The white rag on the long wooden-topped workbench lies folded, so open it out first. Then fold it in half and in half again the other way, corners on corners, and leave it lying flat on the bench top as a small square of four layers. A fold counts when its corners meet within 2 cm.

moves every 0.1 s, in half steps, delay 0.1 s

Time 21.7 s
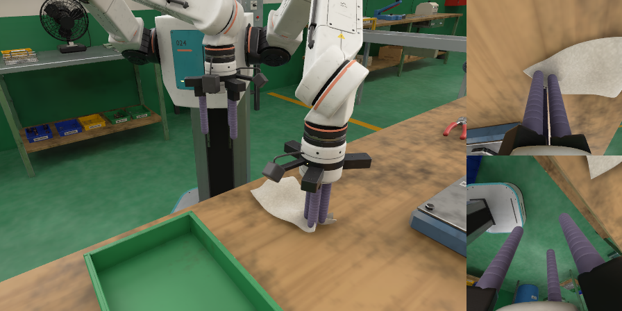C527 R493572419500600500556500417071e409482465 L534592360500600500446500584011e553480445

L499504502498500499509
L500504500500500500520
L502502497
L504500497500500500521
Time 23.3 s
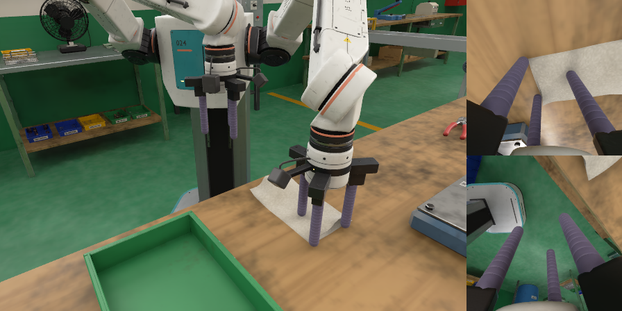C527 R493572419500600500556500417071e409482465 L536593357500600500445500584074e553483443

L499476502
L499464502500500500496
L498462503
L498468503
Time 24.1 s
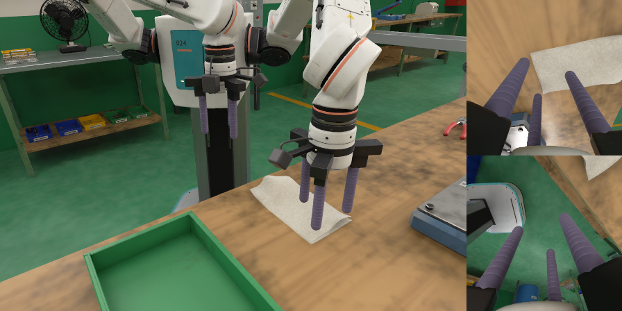C527 R493572419500600500556500417071e409482465 L537584357500600500445500584070e553479446

hold
hold
R504518505500510500511
R510538508500522500523
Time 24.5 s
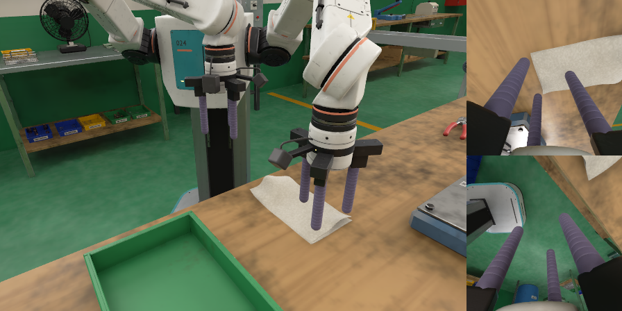C527 R493572419500600499555500416071e409482465 L537584357500600500445500584070e553479446

R514556508500524500500
R516566509500524500534
R518574512500526500500
R517570510498526499511
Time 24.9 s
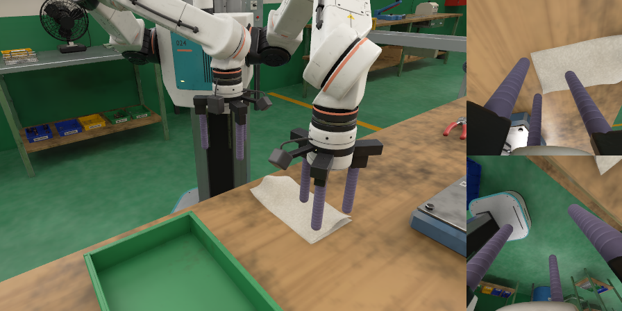C527 R497586421499600500538501407105e413487461 L537584357500600500445500584070e553479446

R516556509498524499500
R510538508499522497500e516518491
R504518505499514497500
hold
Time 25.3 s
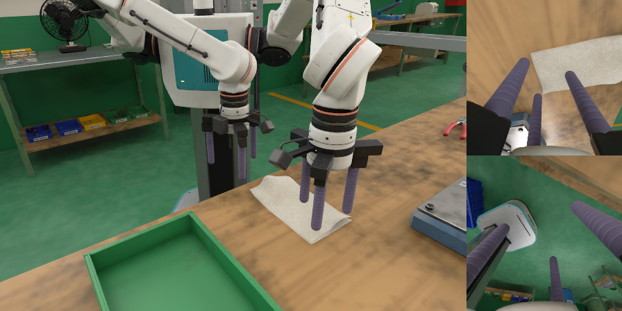C527 R500597422500600500521500402116e417492458 L537584357500600500445500584070e553479446

R496498503500500500500
hold
R499498502 L499496506499500502509
L505492523495500509500
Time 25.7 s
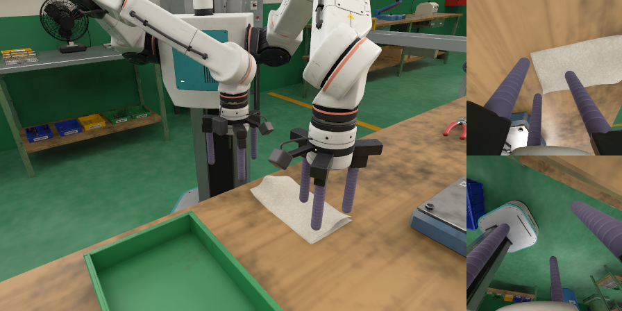C527 R500597422500600500520500402116e418492458 L536584357500600500445500584070e553479446

L512486543490500515517
L520484568488500518500e581466561
L523486582488500518509e589470574
L527492588489498519500e589478579
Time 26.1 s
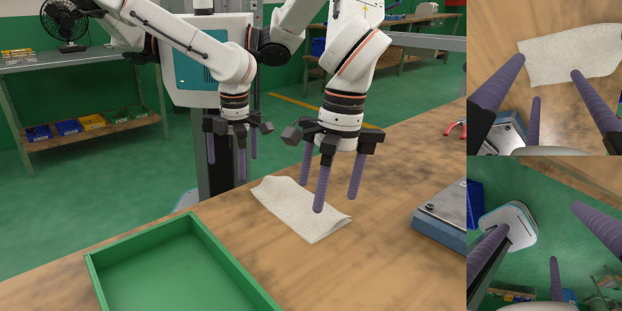C527 R500597422500600500521500402116e418492458 L540582368489599492445500584093e565473456

L527496588490498517510e585488581
L525504587490500517500
L522510583490500517509e569504577
L517508560492500514500e549506557
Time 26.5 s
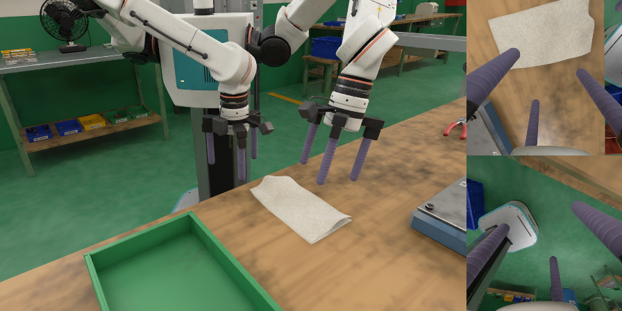C527 R500597422500600500520500402116e418492458 L546583387475595483445500583112e584469476

L507504533494500510500e529508530
L500506525497502510500e490486510
L503504520496500507500e456464501
L506498510e463472498
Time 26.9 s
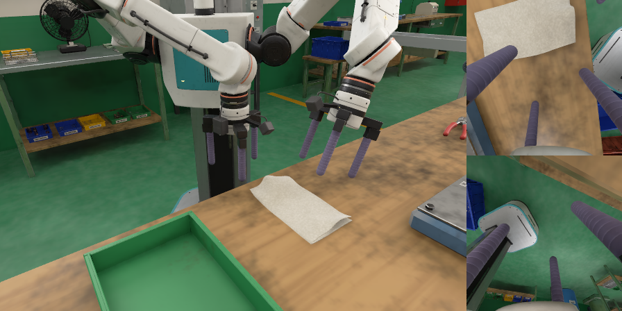C527 R500597422500600500521500402116e418492458 L547585395467592479445499583116e589468485

L502496505e487492495
Le498502495
hold
hold
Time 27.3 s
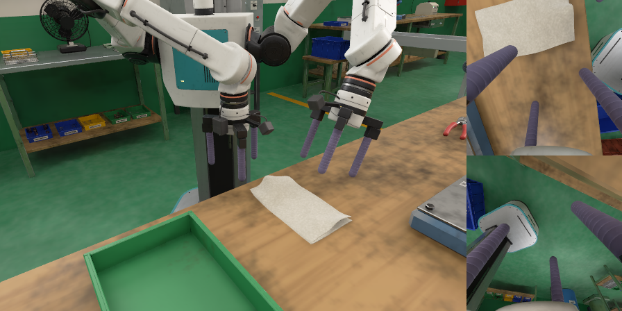C527 R500597422500600500521500402116e418492458 L548584396466592478444500583116e584464486

hold
hold
hold
L497498501499500502500
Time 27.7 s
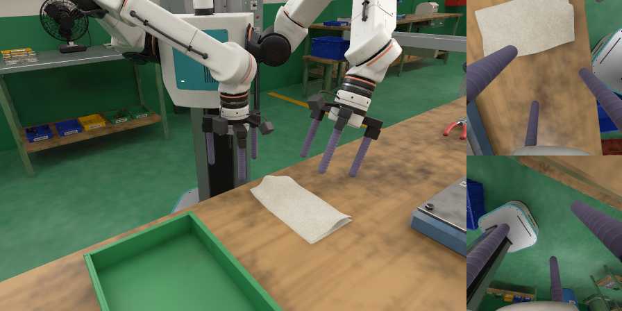C527 R500597422500600500521500402116e418492458 L548584396467592478444500583116e584464486

hold
hold
hold
L492494489505500491491
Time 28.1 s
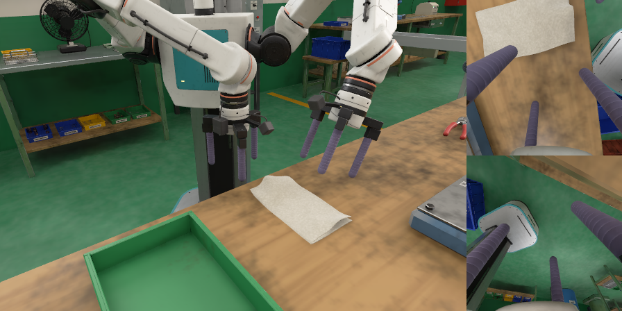C527 R500597422500600500521500402116e418492458 L548584395466591477444500583116e585465486

L482492474510502483482
L472492459511504481500
L466494449511502481480
L466496447512502482500
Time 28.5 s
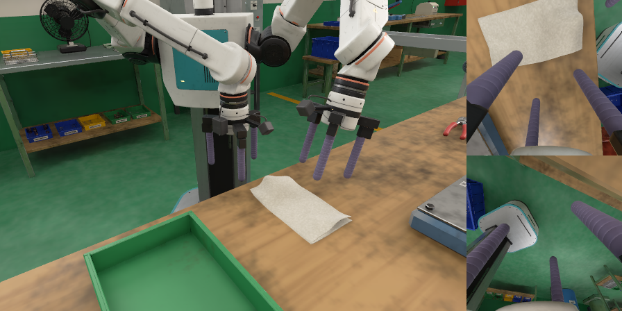C527 R500597422500600500521500402116e418492458 L544583388476596485446500584093e574462477

L465498448512504482490
L465502448510504483500
L465506448510502483491
L471508457511502481500
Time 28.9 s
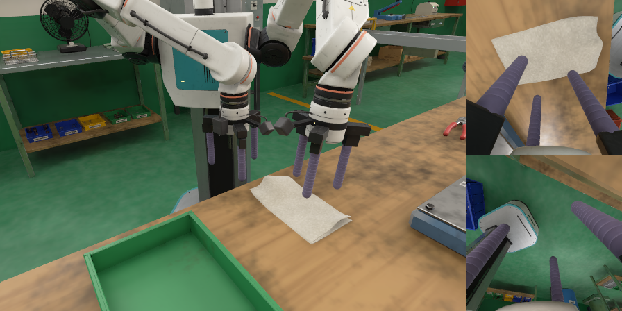C527 R500597422500600500521500402116e418492458 L536584376490599494448499585074e556464462

L479508468508502482500
L488518484504502489500
L497526498
L501526503
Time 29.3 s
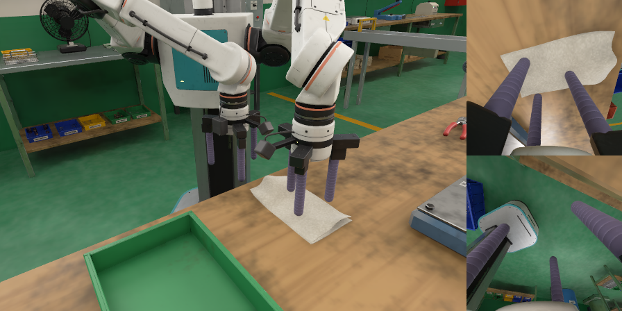C527 R500597422500600500521500402116e418492458 L533588370500600501449500586070e543470452

L501520503
L499514502
R496498503 L499508502
R488498514
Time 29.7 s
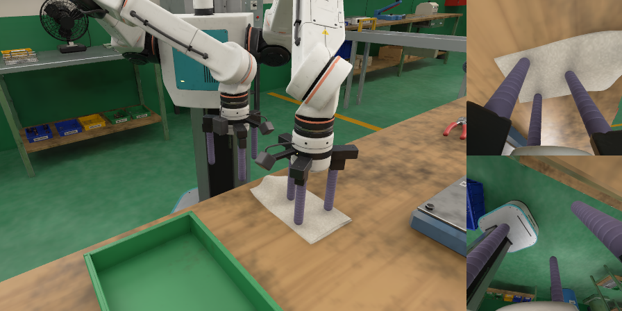C527 R500597422500600500521500402116e418492458 L533592370500600500449500586070e543472450

R479498525 L498500503
R476498528 L493500508
R476498528 L490500515
R475498529 L483500523
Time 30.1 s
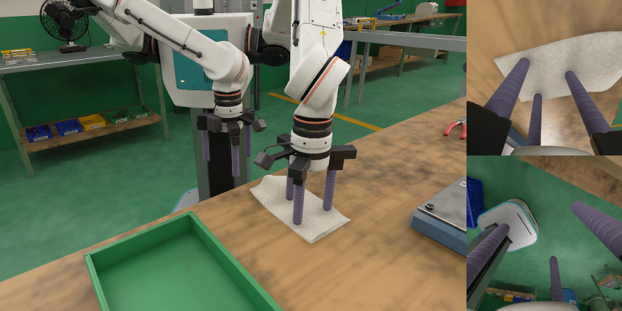C527 R496597427500600500520500402116e414490459 L532593370500600500449500586070e542472450

R475498529 L477500529500498500500
R474498527 L473500533
R477498526 L471500536
R486498517 L470500538501498503500
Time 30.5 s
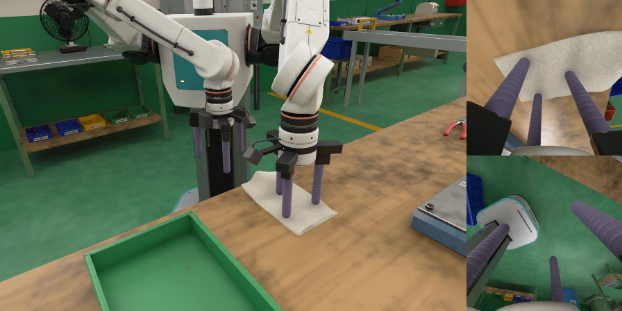C527 R490597432500600500520500402116e408488461 L527593376501600500448501586070e540469453

R493500508 L471500536
L472500535e476490510
L471500532e475490509
L475500529500498500500e484494507
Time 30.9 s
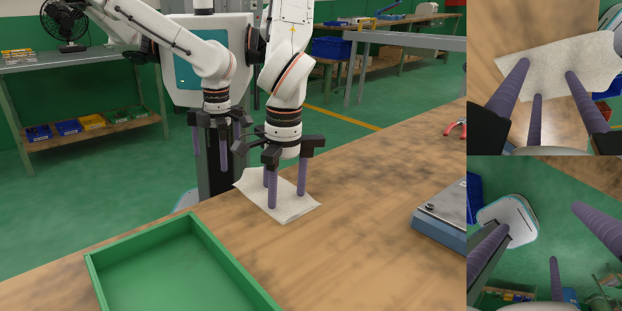C527 R489597434500600500521500402116e407487462 L521593383500600500448500585070e536465457

R499498502 L478500527
L484500521
L489500512
L494500506
